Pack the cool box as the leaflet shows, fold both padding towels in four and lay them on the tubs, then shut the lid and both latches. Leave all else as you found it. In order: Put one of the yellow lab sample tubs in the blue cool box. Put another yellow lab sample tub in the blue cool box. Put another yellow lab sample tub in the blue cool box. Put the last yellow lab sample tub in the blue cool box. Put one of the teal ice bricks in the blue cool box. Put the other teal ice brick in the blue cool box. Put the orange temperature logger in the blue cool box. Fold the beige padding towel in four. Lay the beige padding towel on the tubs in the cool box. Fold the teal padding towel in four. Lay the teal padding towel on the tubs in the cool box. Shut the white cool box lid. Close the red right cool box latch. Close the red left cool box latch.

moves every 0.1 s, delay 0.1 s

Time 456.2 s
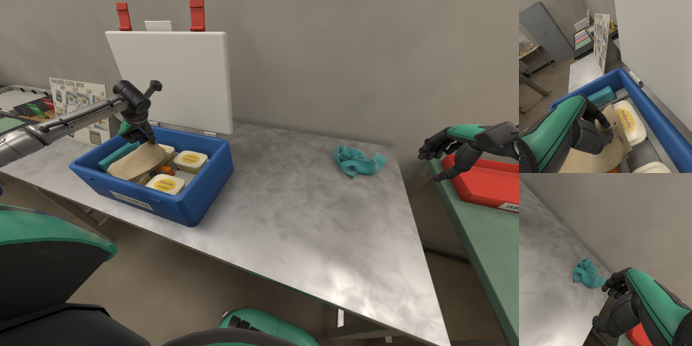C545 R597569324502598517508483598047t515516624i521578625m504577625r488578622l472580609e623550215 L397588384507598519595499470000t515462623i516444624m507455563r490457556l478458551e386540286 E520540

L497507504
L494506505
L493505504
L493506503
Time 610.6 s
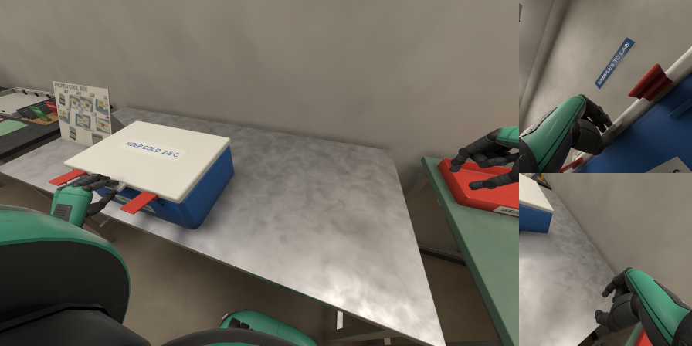C544 R601562311487598514474483595014t515526625i515568626m507543574r490540566l478539560e620560209 L395587329500543590485589457008t516468625i522444626m504445624r488445621l472447609e432591205 E520540

L500499500499500500500t497487495m500499500
hold
hold
hold
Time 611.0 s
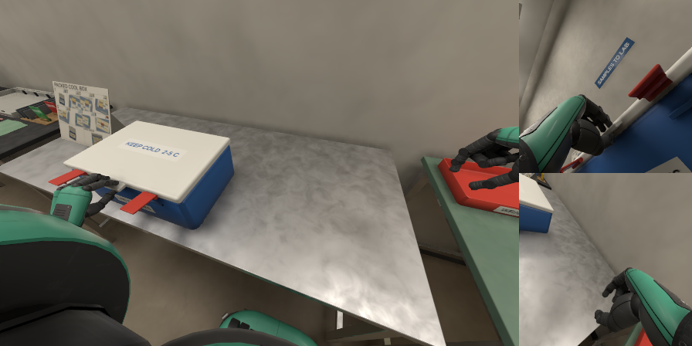C544 R601562311487598514474483595014t515526625i515568626m507543574r490540566l478539560e620560209 L395587329500544590485589457009t516468625i522444626m504444624r488445621l472447609e431591205 E520540

hold
Lt497488496i499506498m500501500
Lt499494498i500503499
Lt500501500i501500500m500499500
L499500500i500499500m500498500r500499500l500499500
Lt500501500i500498500m500497500r500498500l500498500
Lt500501500i500497500m500497500r500497500l500497500
Lt500503500i500496500m500496500r500496500l500496500
Lt499508500i500487500m500491501r500489500l500488500
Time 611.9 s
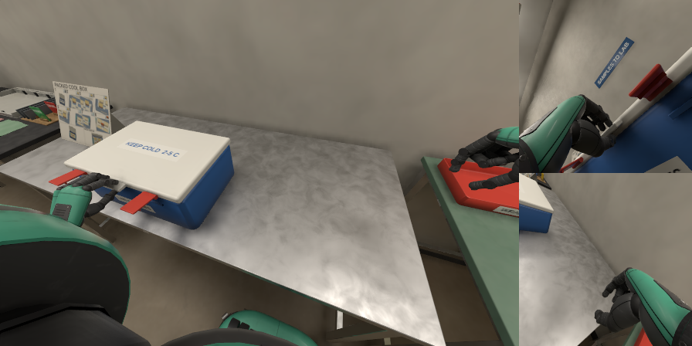C544 R601562311487598514474483595014t515526625i515568626m507543574r490540566l478539560e620560209 L395587329500544590485589457014t516471625i522442626m504441624r488443621l472445609e431591205 E520540

Lt499505500i500486500l500490500
Lt500502500i499487500m500494501r500492500l499488500
Li499498499l500493500
Li500502500
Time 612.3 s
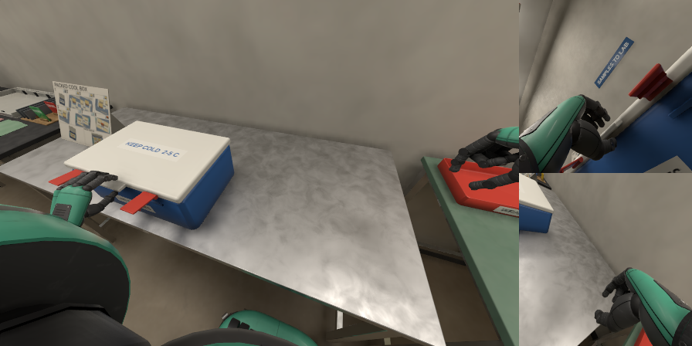C544 R601562311487598514474483595014t515526625i515568626m507543574r490540566l478539560e620560209 L395587329500544590485589456031t515476625i521428625m504433625r488432621l472432609e430590204 E520540

Li500503500
L499499497i500502500
L498498494500501500500
L496498489499503499500i500501500e495492492
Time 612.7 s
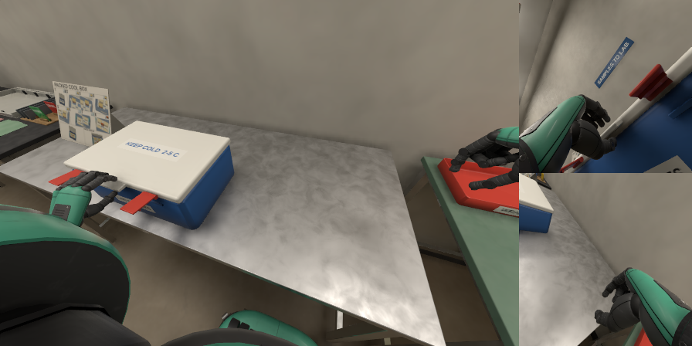C544 R601562311487598514474483595014t515526625i515568626m507543574r490540566l478539560e620560208 L395587328500544590485589456029t515475625i521431625m504432625r488432621l472429609e431590204 E520540

L494497484499504499500e489485487
L495495483498506498500e486482486
L497491485498508498500e484483489
L500487489497510498500e484486493
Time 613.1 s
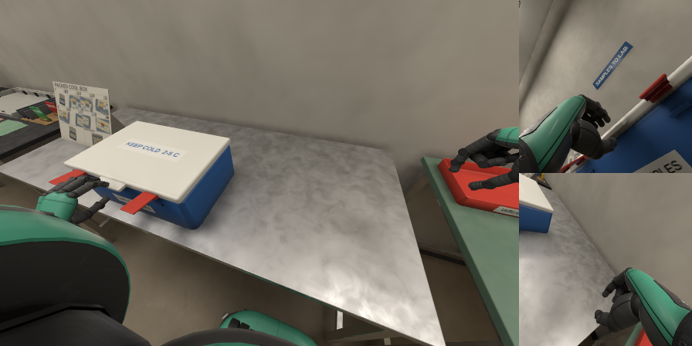C544 R601563311487598514474483595014t515526625i515568626m507543574r490540566l478539560e620560209 L393586322507546589483588456028t515475625i521432625m504432625r488432621l472429609e427586200 E520540

L503485491496511498500e486491497
L506483493496511498500e490495500
L508482493497509498500e491494499
L510482494497508498500e492494499
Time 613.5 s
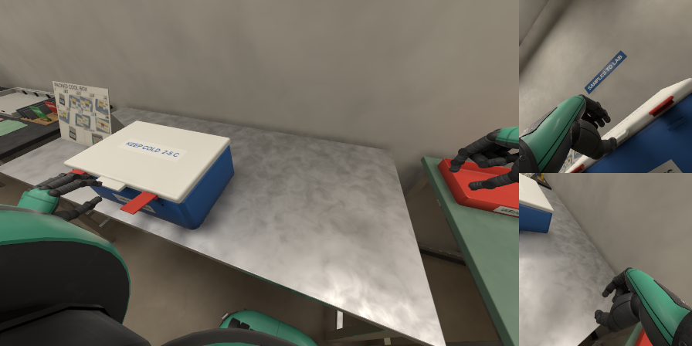C544 R601563311487598514474483595014t515526625i515568626m507543574r490540566l478539560e620560209 L395579318521550584479586454028t515475625i521432625m504432625r488432621l472429609e422581198 E520540

L511483495497508499500e495498501
L510485496498507499500e497500502
L508489497499505499500
L505494499499503499500
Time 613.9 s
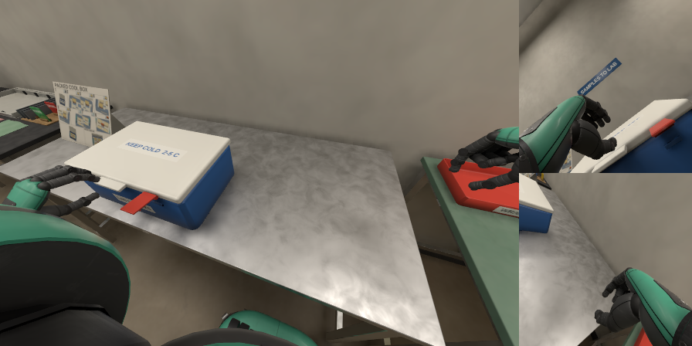C544 R601563311488598514474483595014t515526625i515568626m507543574r490540566l478539560e620560209 L399573316530552580476585453028t515475625i521432625m504432625r488432621l472429609e419580198 E520540

L502497500
hold
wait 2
Lt505497500i500494501m500498500
Lt530483496i502472500m500483504r499493502l500499500
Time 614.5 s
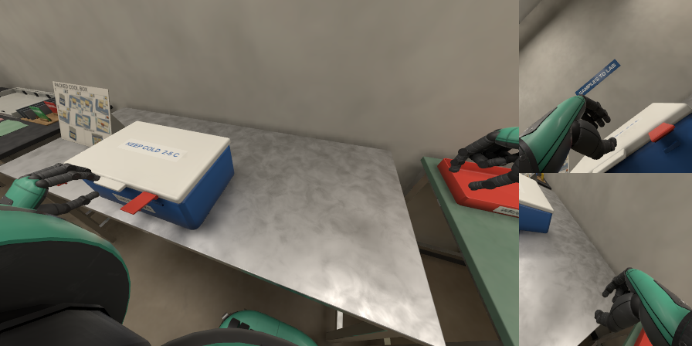C544 R601563311487598514474483595014t515526625i515568626m507543574r490540566l478539560e620560209 L400572316532553579475585453028t515475625i521432625m504432625r488432621l472429609e418579198 E520540

Lt548463483i504446489m500462503r498473502l496488499
Lt545447467i505438476m500433489r496444492l492471494
Lt518440456i504455474m501438479r495435477l489457482
Lt491452463i502478483r497457480l492462478
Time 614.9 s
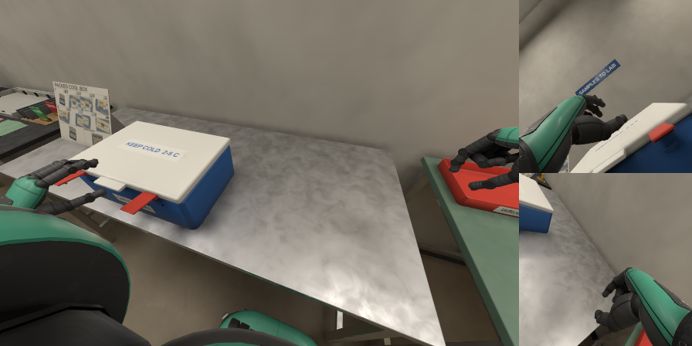C544 R601563311487598514474483595014t515526625i515568626m507543574r490540566l478539560e620560209 L400572316532553579475585453041t563443611i524381617m504393629r486404624l468417608e418579198 E520540

Lt488474479m500484488r499482487l497482488
Lt492492494i499501501m500494494r500493493l500494495
Lt500508506i493524519m499522513r500507505l500502502
Lt494523513i490556528m499571514r502548518l502521512
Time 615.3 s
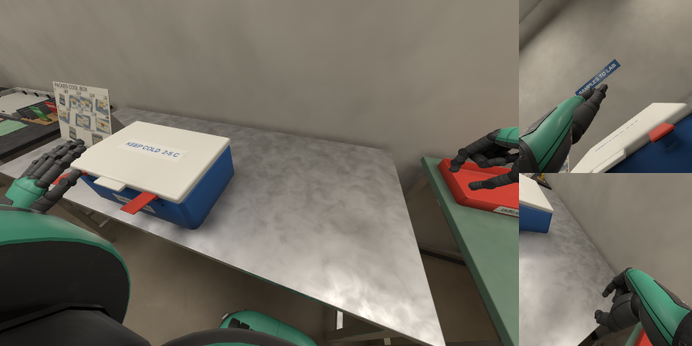C544 R601563311487598514474483595014t515526625i515568626m507543574r490540566l478539560e620560209 L400572316532553579475585453027t559398575i526360601m504352608r483360603l461382590e418579198 E520540

Lt483536512i492581521m501598482r505591499l510562507
Lt470544501i498569507m503577454r507587461l515575478
Lt472535494m503535454r506551450l513555459
Lt481523494i501514497m501507477r503514466l508520463
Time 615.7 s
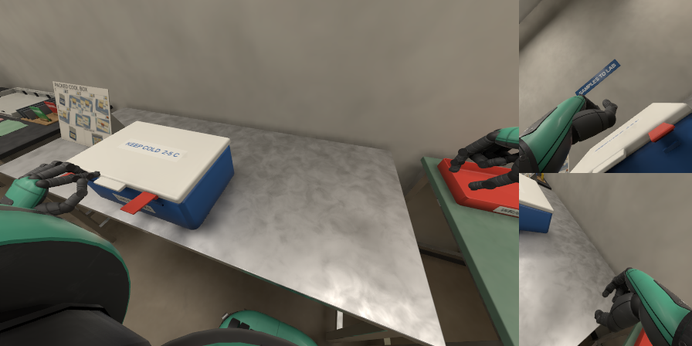C544 R601563311487598514474483595014t515526625i515568626m507543574r490540566l478539560e620560209 L400572316532553579475585453000t542431588i516436628m505449598r487447603l469442598e418579198 E520540

Li500505498r500502490
Lt494503496i500503499r500500494l501500495
L503500499500501500500t497502498m500500499
L508500498500502500500t498502498i500501500
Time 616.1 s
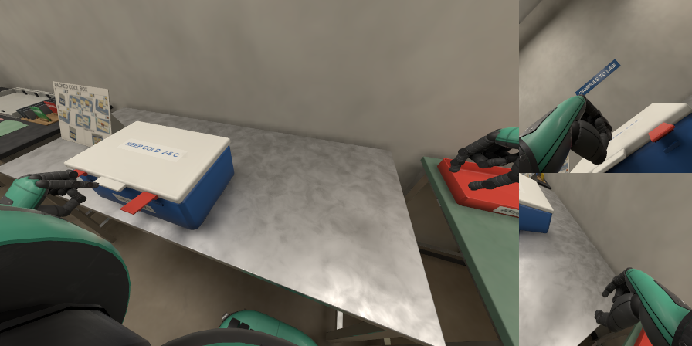C544 R601563311487598514474483595014t515526625i515568626m507543574r490540566l478539560e620560209 L400572316532553579475585453000t523454582i517452625m506456575r490460569l477462561e418579198 E520540

L514500496499504500500i500501500
L518500495498505500500e508505500
L521500494498507499500e508506500
L523501494498507499500
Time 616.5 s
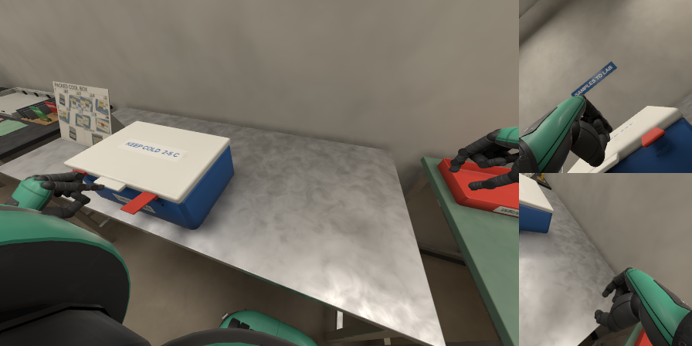C544 R601563311488598514474483595014t515526625i515568626m507543574r490540566l478539560e620560209 L406572315536554576473584453000t521456580i517452625m506456574r490460566l478462560e420580197 E520540

L524503495497508499500
L523506496498508499500
L518509498498507499500
L512510500499504499500
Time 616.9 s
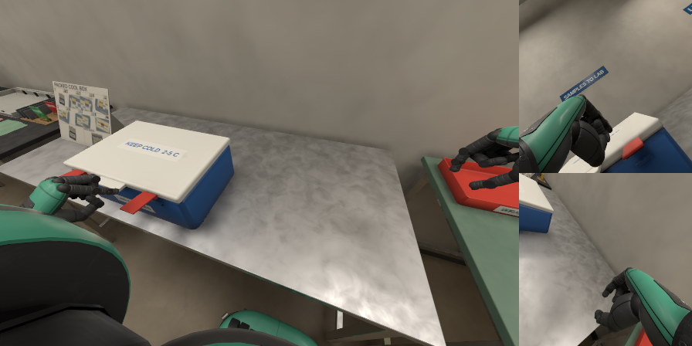C545 R601562311487598514474483595014t515526625i515568626m507543574r490540566l478539560e620560209 L415573312544555570469583454000t521456580i517452625m506456574r490460566l478462560e422580197 E520540

L506508501
L502504500500501500500
hold
hold
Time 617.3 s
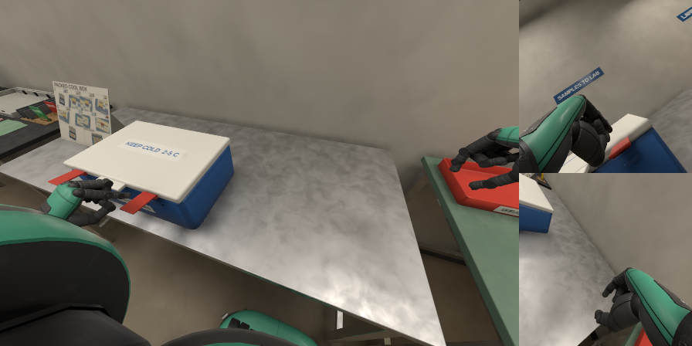C545 R601562311487598514474483595014t515526625i515568626m507543574r490540566l478539560e620560209 L419577312547556568468583454000t521456580i517452625m506456574r490460566l478462560e423581197 E520540

L500500500
L499505499
L499510497
L499513496
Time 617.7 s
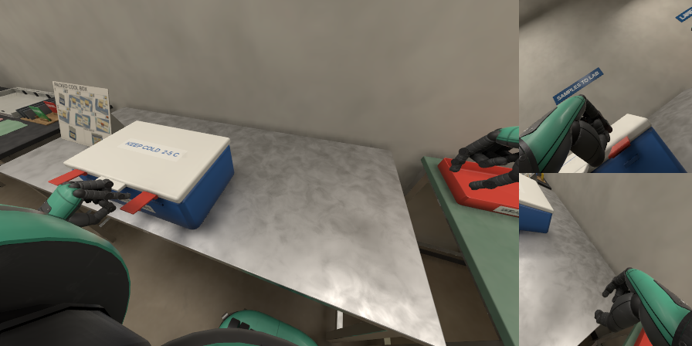C545 R601562311487598514474483595014t515526625i515568626m507543574r490540566l478539560e620560209 L419577312548556568468583454000t521456580i517452625m506456574r490460566l478462560e423581197 E520540

L499513496e504499498
L498512496501500499500e502498497
L497511495502500498500e502498497
L497513496503500497500e503501500
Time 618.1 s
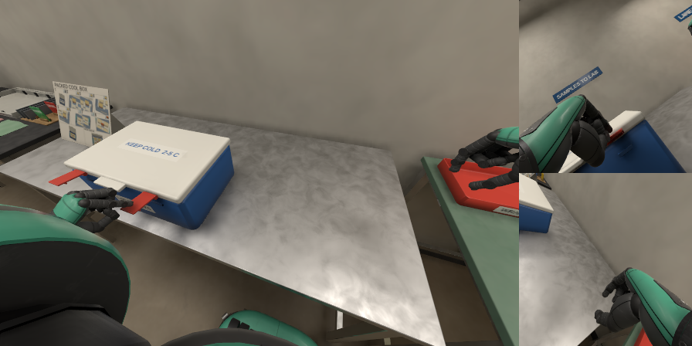C544 R601562311487598514474483595014t515526625i515568626m507543574r490540566l478539560e620560209 L418583310548555568468583455000t521456580i517452625m506456574r490460566l478462560e425581196 E520540

L498514498504500497500e504503502
L499515500505500497500e503505504
L499515501506500496500e502506504
L500516502506500496500e501506505
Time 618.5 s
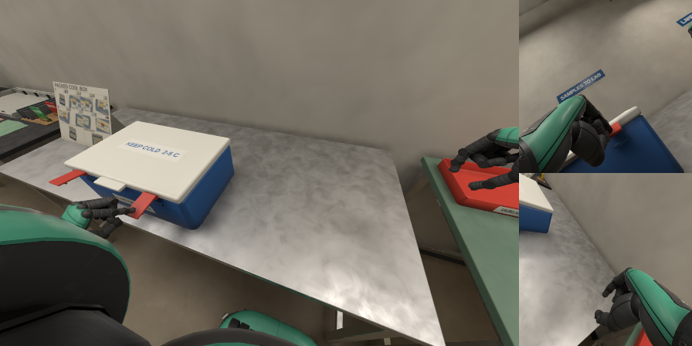C544 R601563311487598514474483595014t515526625i515568626m507543574r490540566l478539560e620560209 L418588310550549572472587460000t521456580i517452625m506456574r490460566l478462560e427582197 E520540

L500516503505500496500e501507506
L501515504505500497500e500507508
L502514504505500497500e500507508
L502512506505500497500e501508509
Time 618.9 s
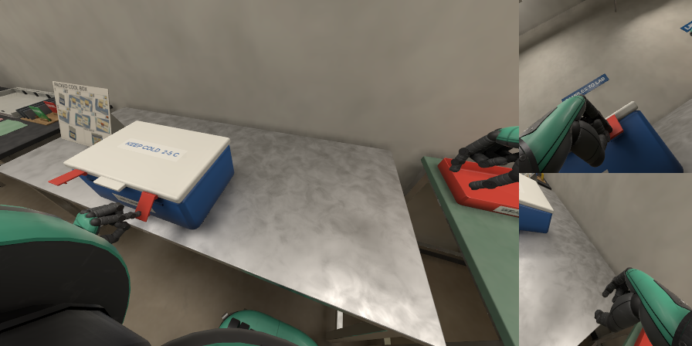C545 R601562311487598514474483595014t515526625i515568626m507543574r490540566l478539560e620560209 L418594311552540575477592467000t521456580i517452625m506456574r490460566l478462560e427585199 E520540

L503511507505500496500
L503509507504500497500
L503508506503500498500
L502504503
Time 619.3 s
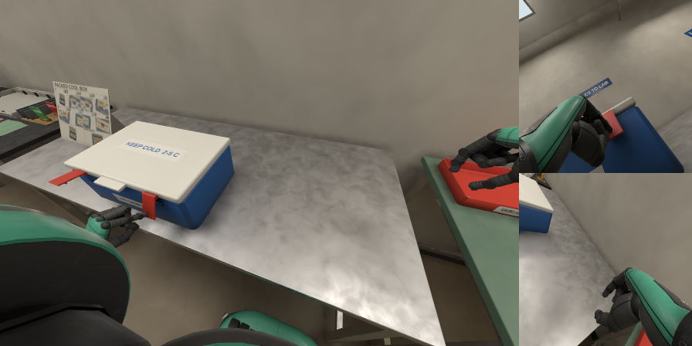C544 R601563311487598514474483595014t515526625i515568626m507543574r490540566l478539560e620560209 L419599313554532578482595474000t521456580i517452625m506456574r490460566l478462560e428589203 E520540

hold
hold
L500501501501500499500
L500503502
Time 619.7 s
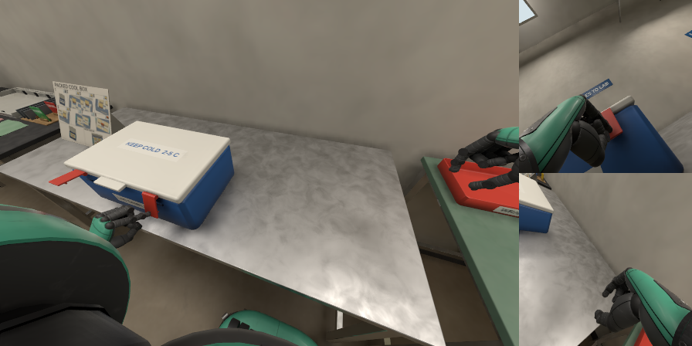C544 R601563311487598514474483595014t515526625i515568626m507543574r490540566l478539560e620560209 L419600314554530578482595475000t521456580i517452625m506456574r490460566l478462560e429590205 E520540

L501504504502500498500
L502503505
L502502505502500499500
L501502505502500499500
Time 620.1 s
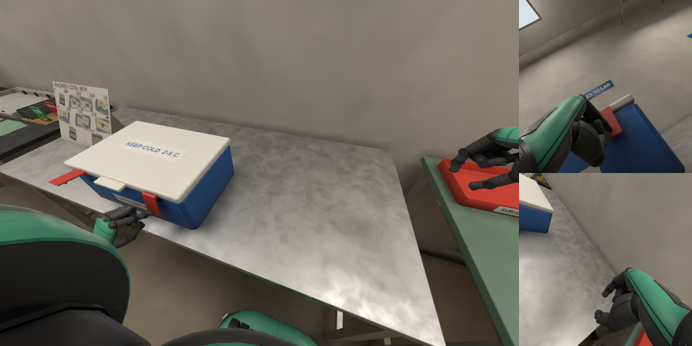C544 R601563311487598514474483595014t515526625i515568626m507543574r490540566l478539560e620560209 L420601316555527579485596477000t521456580i517453624m506456574r490460566l478462560e430592207 E520540

L502503505503500498500
L502503506
L502503506502500498500
L502502505502500499500
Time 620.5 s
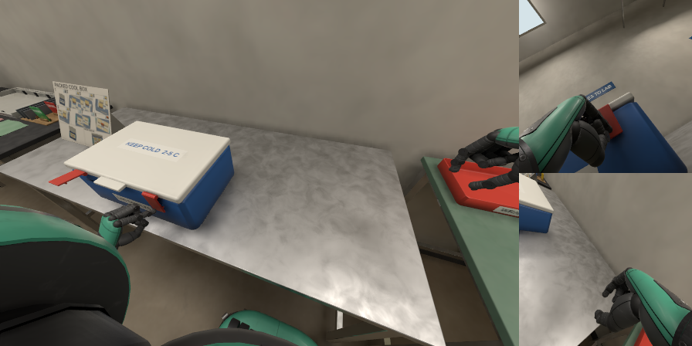C544 R601563311487598514474483595014t515526625i515568626m507543574r490540566l478539560e620560209 L421602318556523580487597481000t521456580i517453624m506456574r490460566l478462560e430594209 E520540

L502501504502500499500
L501501504
L501501505
L502501506i499498501
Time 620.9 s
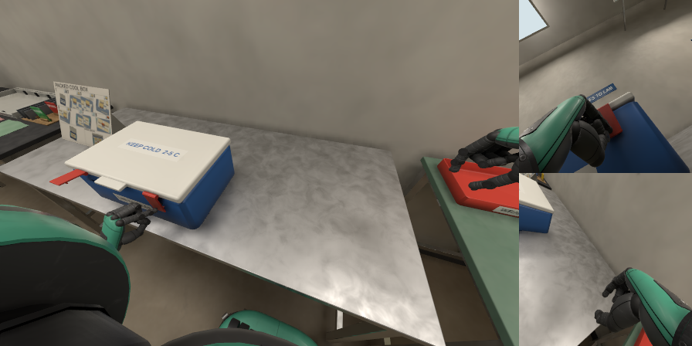C544 R601562311488598515474483595014t515526625i515568626m507543574r490540566l478539560e620560209 L421602319556521580488598483000t521456580i518454624m506456574r490460566l478462560e431595212 E520540

L502501507i499497501
L503501507i499496501
L503502507
L503502507500500500500i499494502
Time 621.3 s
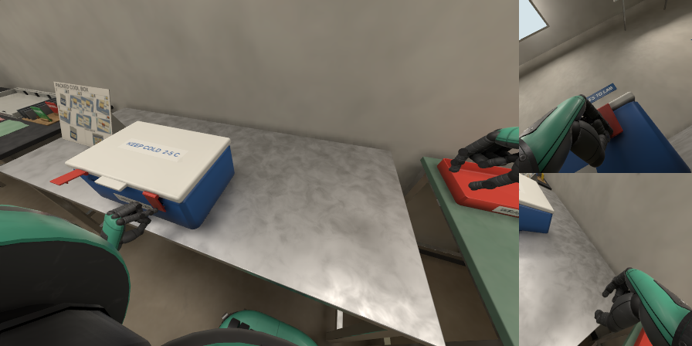C544 R601562311488598515474483595014t515526625i515568626m507543574r490540566l478539560e620560209 L421602320556521580488598483000t521456580i518457623m506456574r490460566l478462560e431595213 E520540

L500500502i499495502
L501501502i499494502
Li499493502
Li499492502
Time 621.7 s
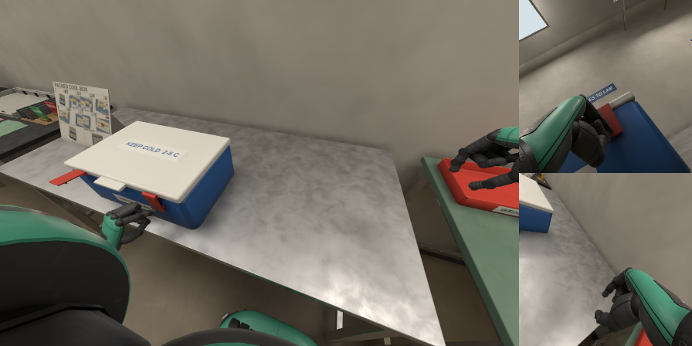C544 R601562311487598514474483595014t515526625i515568626m507543574r490540566l478539560e620560209 L421602319556520580488598483000t521456580i518456623m506456574r490460566l478462560e431595212 E520540

hold
hold
L499498497499500501500
L496495490498499502500i498492503e494490486
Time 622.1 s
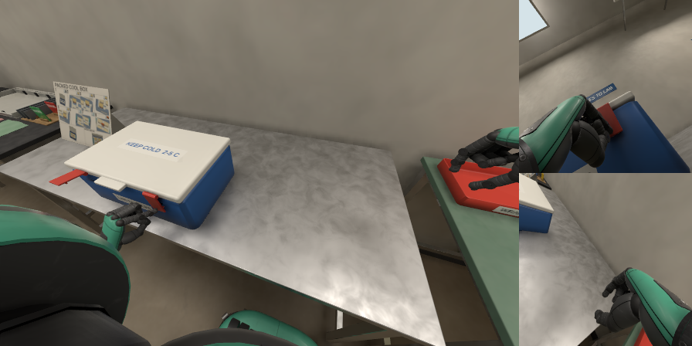C544 R601562311488598515474483595014t515526625i515568626m507543574r490540566l478539560e620560209 L421602319556521580488598483000t521456580i518455623m506456574r490460566l478462560e431595212 E520540

L489488484495497503500e489480475
L483480482493495504500i500499500e490476472
L479473488493494504500i500503499e491479478
L477470496493494504500e493486487
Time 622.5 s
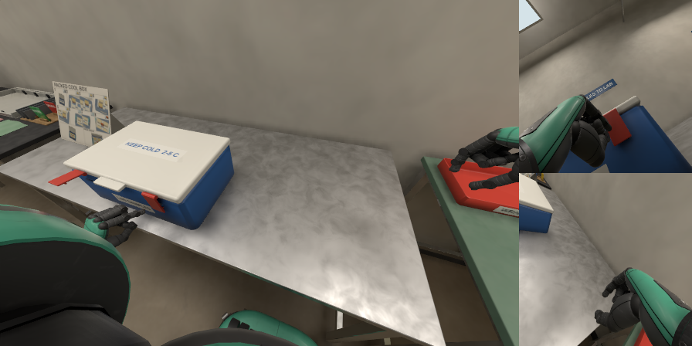C544 R601562311487598514474483595014t515526625i515568626m507543574r490540566l478539560e620560209 L416597313551530581484596475000t521456580i517449625m506456574r490460566l478462560e428589204 E520540

L475469503493495504500i500503499
L474471507494494503500i500501500e488492498
L473474509494494503500e489496502
L472476509494493503500e491500505
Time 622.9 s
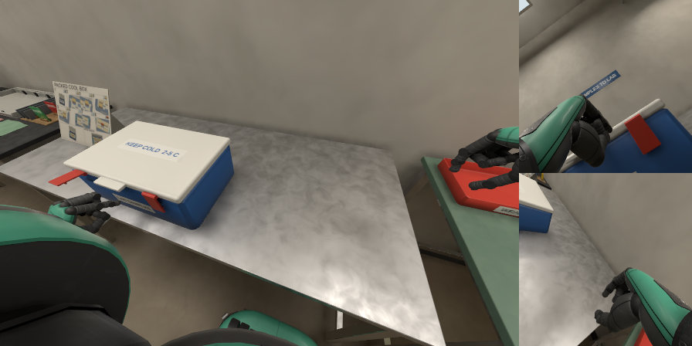C544 R601563311487598514474483595014t515526625i515568626m507543574r490540566l478539560e620560208 L405585314543540581482592464000t521456580i517452625m506456574r490460566l478462560e423583199 E520540

L471479510495492503500
L469482511496492502500
L468484513496492501500
L467486514496492501500e483500513
